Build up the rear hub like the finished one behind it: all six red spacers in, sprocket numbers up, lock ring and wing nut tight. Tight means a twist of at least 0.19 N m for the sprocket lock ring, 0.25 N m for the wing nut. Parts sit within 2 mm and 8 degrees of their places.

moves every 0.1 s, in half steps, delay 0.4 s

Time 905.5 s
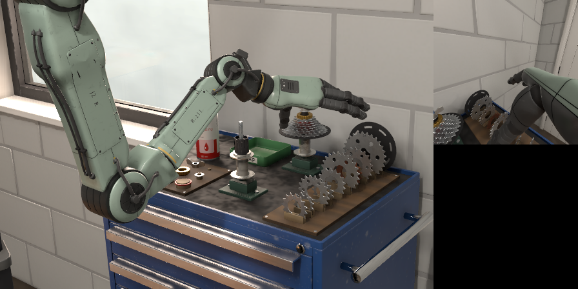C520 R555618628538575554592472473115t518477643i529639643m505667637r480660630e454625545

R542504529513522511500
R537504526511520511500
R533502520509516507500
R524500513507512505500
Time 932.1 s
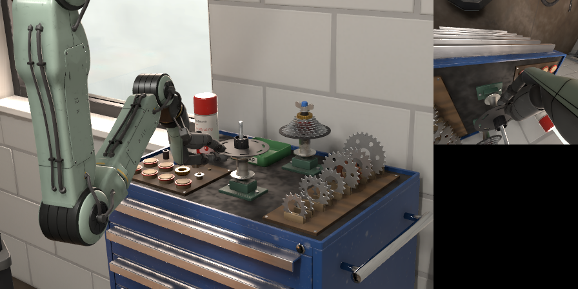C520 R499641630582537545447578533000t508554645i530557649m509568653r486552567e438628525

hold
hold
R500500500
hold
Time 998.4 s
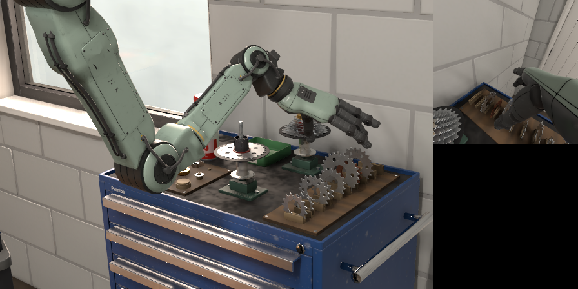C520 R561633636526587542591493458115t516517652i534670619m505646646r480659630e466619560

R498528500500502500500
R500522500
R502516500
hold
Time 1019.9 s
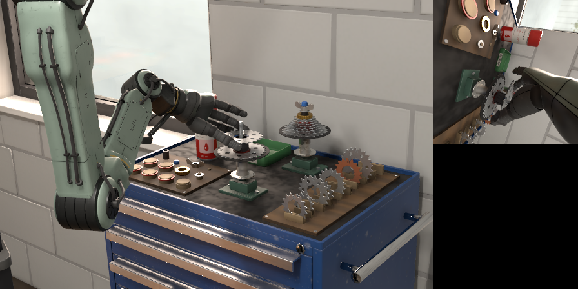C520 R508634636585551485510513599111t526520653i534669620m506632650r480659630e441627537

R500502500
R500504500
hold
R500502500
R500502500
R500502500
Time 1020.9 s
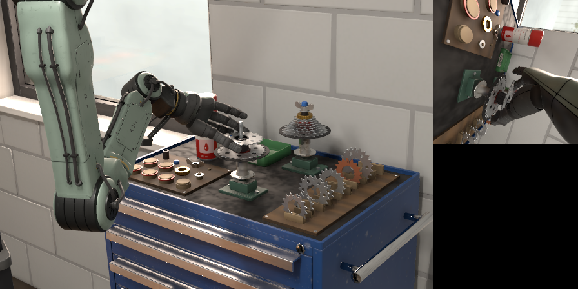C520 R508635636585551485510513599111t526520653i534669620m506632650r480659630e441627536

hold
R500500500
hold
hold
R500500500
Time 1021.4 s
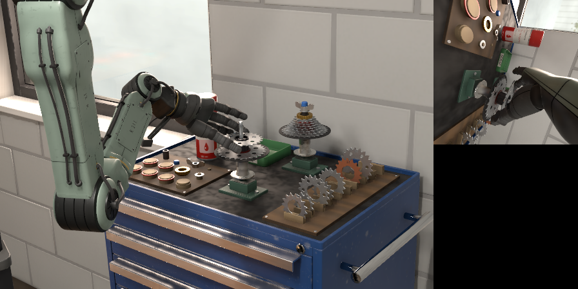C520 R508635636585551485510513599111t526520653i534669620m506632650r480659630e441627536

R500502500
R500504500
R500504500
R500504500
R500506500
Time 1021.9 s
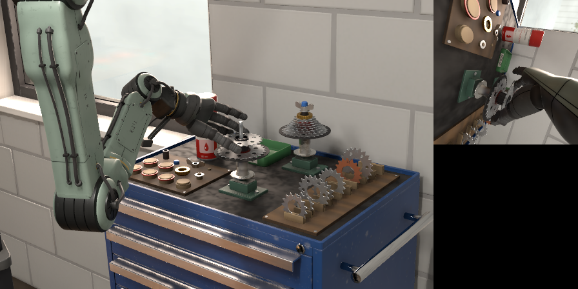C520 R508636636585551485510513599111t526520653i534669620m506632650r480659630e441627536

hold
R500504500
hold
hold
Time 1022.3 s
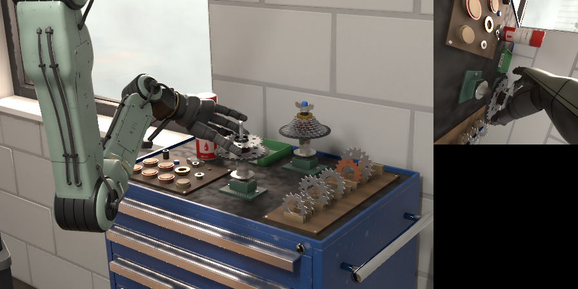C520 R508637636585551485510513599111t526520653i534669620m506632650r480659630e441627536

hold
Rt501476497m500514496
Rt502477497m500517494
Rt498481497m500517494
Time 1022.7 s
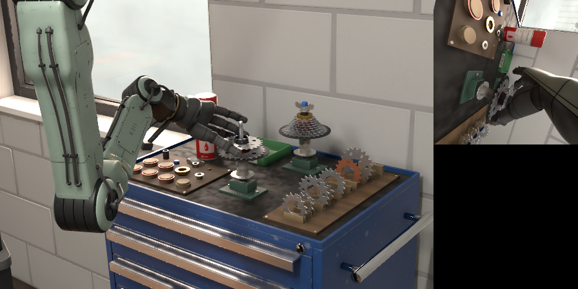C520 R508637636585551485510513599111t526520653i534669620m506632650r480659630e441627536

Rt489495498
Rt487500499m500500501
Rm500497502
Rt496500500
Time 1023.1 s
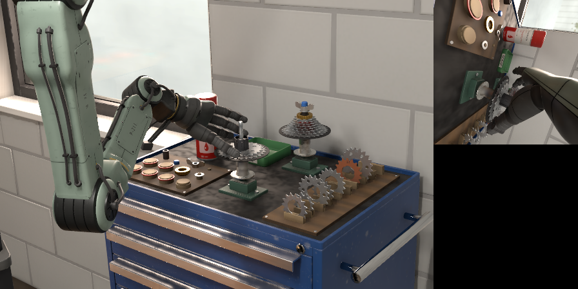C520 R508637636585551485510513599115t528500651i534669620m506646646r480659630e441627536

hold
hold
R498494500
R492486501
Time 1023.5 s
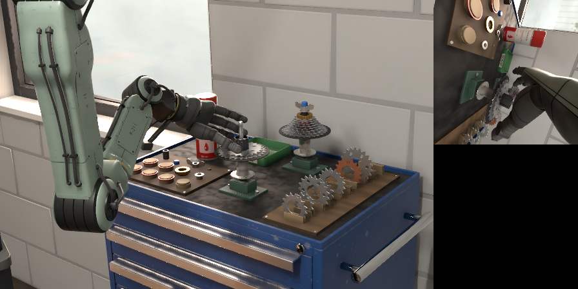C520 R508637636585551485510513599115t514499650i534669620m506647646r480659630e441627536

R486478502
R478474503
R466482504
R458494505
R462498504
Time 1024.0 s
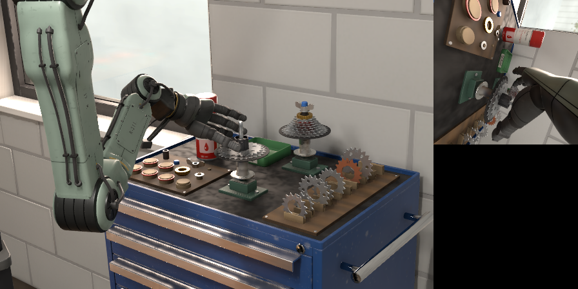C520 R507636636585551485509513599115t513499650i534669620m506647646r480659630e441627536

R470498503
R476500503
R482500502
hold
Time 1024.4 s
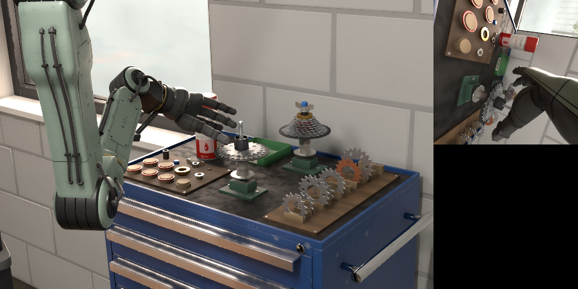C520 R500632637585551485509513599115t513499650i534669620m506647646r480659630e441627537

R498500500
hold
hold
R494502503t506496499i494458527m499476503r504464515
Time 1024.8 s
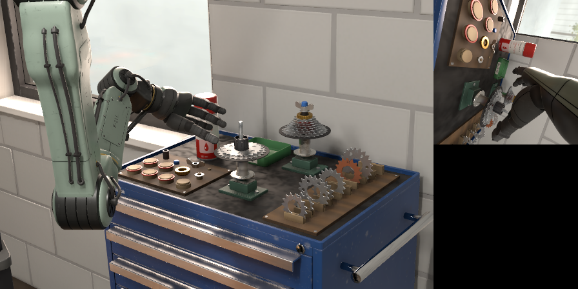C520 R494632638585551485510513599115t513499650i534669620m506647646r480659630e440627538

R489504507502498502500t506499499i493444530m499472503r504460515
R483506510504498504500t504504499i495451521m500476502r502467509
R477508511505498505500t501507499i499474505m500488500r500484502
R473510513507496507500t500506500i500486501m500490500r500489501
R472512515507496507500t500505500i500489500m500490500r500490500
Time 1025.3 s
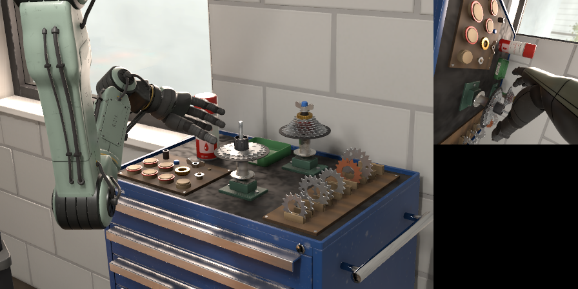C520 R494632638585551485510513599115t515498650i532658630m505639648r481649636e440627538

R472514515507496507500t500506500i500489500m500490500r500490500
R472512517507496507500t500508499i500495500m500490500r500490500
R472512515507496507500t500508500i500496500m500489500r500490500
R472512515507496507500t500509500i500496500m500490500r500495500
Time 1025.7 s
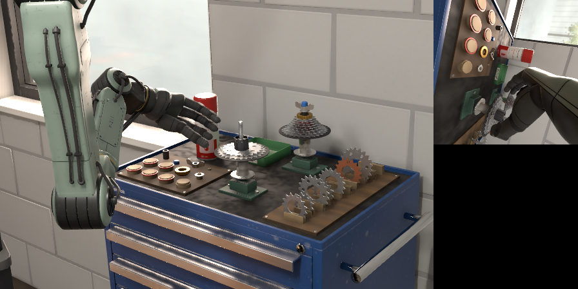C520 R488634642582556490507509599084t519504649i527604650m505611650r484611646e439627538

R470514516507496507500t500504500m500495500r500495500
R470512516507496507500t500503500m500497500r500496500
R472512515507496507500t500499500m500499500
R472512515507496507500t500505500i500496500m500498500
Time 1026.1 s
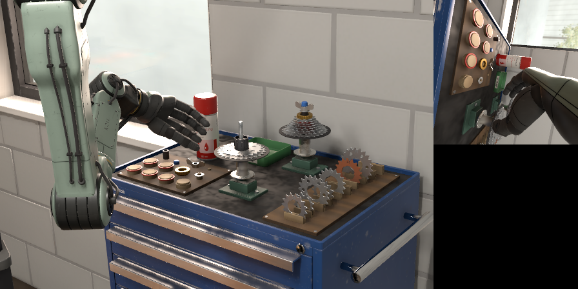C520 R482637645580560494504504600066t519513649i527596650m505599650r484599645e439627538

R474516515505496507500t500501500i499500500m500499500
R476520515505496507500t500503500i500499500m500499500
R475522513507496507500t500500499i500502500m500501500
R477524511507496505500t500500499
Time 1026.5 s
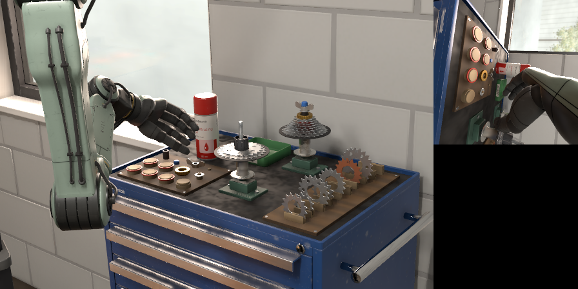C520 R475640649577564500501499600057t520517649i527593650m505593650r484594645e439627538

R479526509505496505500t500499500
R483528508505498505500
R485532508504498504500
R485532508502498504500
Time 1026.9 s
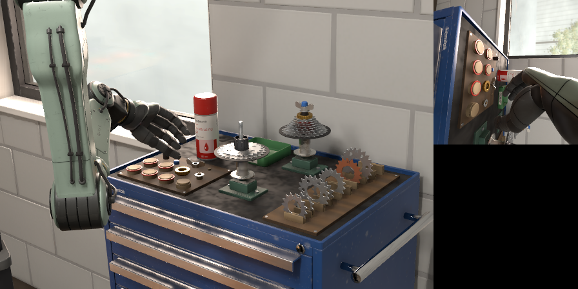C520 R469644653573568505498495600053t520520649i527591650m505592650r484594645e438627537

R489528507502498504500
R491522507
R492518503502498502500
R494512503
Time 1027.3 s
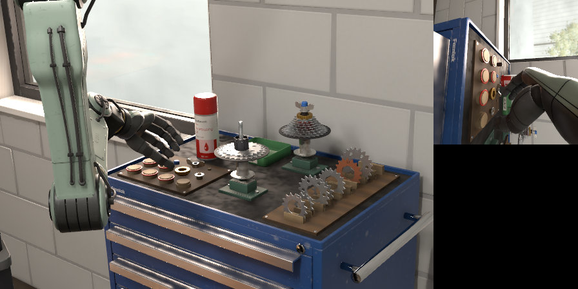C520 R465651655571570509497491600055t520519649i527592650m505593650r484594645e438627536

R498508502500500502500
hold
R500498500
hold
